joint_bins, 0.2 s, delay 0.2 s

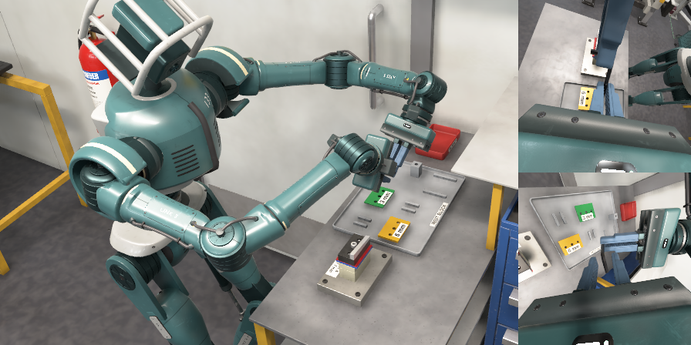R joints 82 8 -70 74 -85 64 65, 520 142 221, 5 70 -71, 5 71 71, 26. L joints 75 45 -63 75 -60 92 -65, 509 186 188, -19 -69 -70, -98 16 11, 6. Torso joints 411. Base. Camera 936 -938 1117, -46 65 -60, 86 49 -12

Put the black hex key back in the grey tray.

133 138 133 136 133 135 130 61 128 132 126 132 127 125 143 0 128 128 128 128
